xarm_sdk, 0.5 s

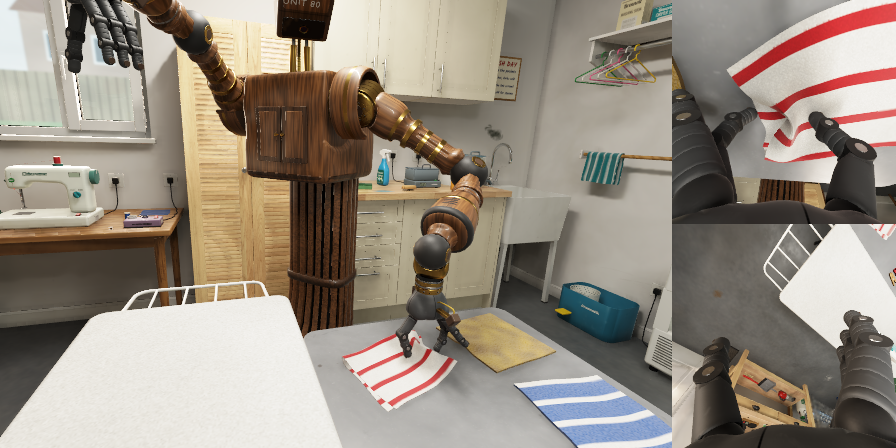R 677 13 1335, 0 0 -100, 0 100 0, 126, tips 0 -75 145, 23 74 147, 0 74 147, -23 74 147. L 324 525 758, -1 0 -100, 73 -68 -1, 60, tips 0 39 145, 23 -99 132, 0 -39 147, -23 -102 129. Camera 1039 667 1220, -86 -45 -24, -47 88 3
right.set_servo_cartesian([676.6, 12.8, 1334.7, 180.0, 0.0, 179.9])
right.set_gripper_position(850)
right.move_thumb(0.0, -75.3, 145.1)
right.move_index(23.0, 73.6, 146.7)
right.move_middle(0.0, 73.6, 146.7)
right.move_ring(-23.0, 73.6, 146.7)
left.set_servo_cartesian([323.6, 525.3, 757.5, -179.5, 0.1, 47.0])
left.set_gripper_position(406)
left.move_thumb(0.0, 38.7, 144.7)
left.move_index(23.0, -99.1, 132.3)
left.move_middle(0.0, -39.2, 146.7)
left.move_ring(-23.0, -102.3, 129.3)

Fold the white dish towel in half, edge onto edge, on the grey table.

right.set_servo_cartesian([676.3, 13.4, 1334.7, 180.0, 0.0, 179.9])
left.set_servo_cartesian([325.7, 524.9, 762.3, -179.7, 0.1, 48.0])
left.set_gripper_position(613)
left.move_thumb(0.0, 60.4, 145.1)
left.move_index(23.0, -101.9, 129.4)
left.move_middle(0.0, -55.0, 146.7)
left.move_ring(-23.0, -102.3, 129.2)
